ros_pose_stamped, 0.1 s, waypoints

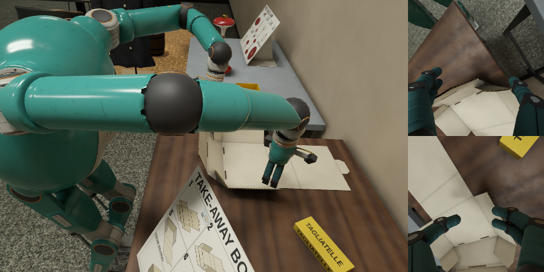R 632 -123 99, 10 21 -97, -45 -86 -23, 52, tips 0 -34 134, 12 34 137, -12 34 136. L 425 121 94, -15 -18 -97, 61 75 -23, 122, tips 0 70 146, 12 -69 147, -12 -70 147. Base. Camera 418 -649 637, 1 78 -63, 100 3 5
right_pose: {position: {x: 0.6315, y: -0.1230, z: 0.0989}, orientation: {x: -0.964, y: 0.237, z: -0.022, w: 0.115}}
right_gripper: {position: 0.0516}
right_thumb: {thumb_x: 0.0000, thumb_y: -0.0343, thumb_z: 0.1336}
right_index: {index_x: 0.0115, index_y: 0.0344, index_z: 0.1366}
right_middle: {middle_x: -0.0115, middle_y: 0.0344, middle_z: 0.1356}
left_pose: {position: {x: 0.4248, y: 0.1209, z: 0.0939}, orientation: {x: -0.333, y: -0.936, z: 0.111, w: 0.041}}
left_gripper: {position: 0.1223}
left_thumb: {thumb_x: 0.0000, thumb_y: 0.0699, thumb_z: 0.1457}
left_index: {index_x: 0.0115, index_y: -0.0688, index_z: 0.1466}
left_middle: {middle_x: -0.0115, middle_y: -0.0703, middle_z: 0.1465}
base: {forward: 0.0000, left: 0.0000, turn_left: 0.000}

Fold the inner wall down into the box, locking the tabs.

right_pose: {position: {x: 0.6260, y: -0.1371, z: 0.0919}, orientation: {x: -0.985, y: 0.122, z: -0.041, w: 0.117}}
right_gripper: {position: 0.0533}
right_thumb: {thumb_x: 0.0000, thumb_y: -0.0363, thumb_z: 0.1345}
right_index: {index_x: 0.0115, index_y: 0.0354, index_z: 0.1366}
right_middle: {middle_x: -0.0115, middle_y: 0.0354, middle_z: 0.1356}
left_pose: {position: {x: 0.4255, y: 0.1207, z: 0.0947}, orientation: {x: -0.338, y: -0.934, z: 0.111, w: 0.037}}
left_gripper: {position: 0.1225}
left_thumb: {thumb_x: 0.0000, thumb_y: 0.0710, thumb_z: 0.1458}
left_index: {index_x: 0.0115, index_y: -0.0684, index_z: 0.1465}
left_middle: {middle_x: -0.0115, middle_y: -0.0696, middle_z: 0.1468}
base: {forward: 0.0001, left: 0.0000, turn_left: 0.000}
